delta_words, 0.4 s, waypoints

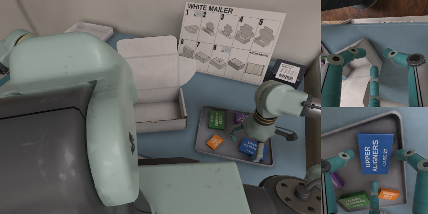R 272 625 353, 0 100 0, -88 0 -48, 85, tips 0 -50 147, 44 25 146, -44 25 147. L -272 487 435, 31 95 1, -95 31 -4, 37, tips 0 27 147, 23 -13 146, -23 -13 147. Base. Camera 1511, -4 76 65, 100 6 0

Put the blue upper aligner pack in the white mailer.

R down 6 tipaway 0 close 12t500508500i493496500m507496500 L right 0 tipaway 0 open 1t500500500i500500500m500500500 B500500500
